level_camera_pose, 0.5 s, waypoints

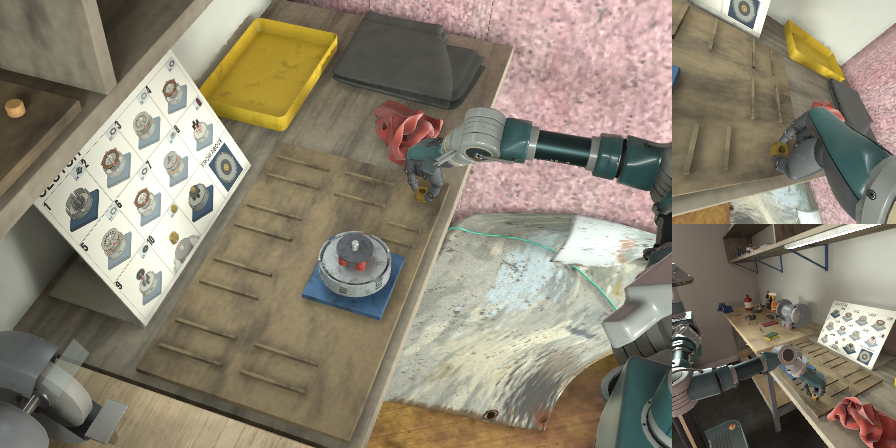R 162 1042 1058, 0 100 -1, -64 1 77, 9, tips 16 30 124, 16 64 125, 7 44 68, -10 40 60, -21 40 54. Base. Camera 1084, 0 73 68, 100 0 0
R540760514500600499436501577009t500500500i500500500m500500500r500500500l500500500 B500500500

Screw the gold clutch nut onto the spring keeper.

R540757515500600499436501577000t501512497i502488497m500500497r500501497l500501497
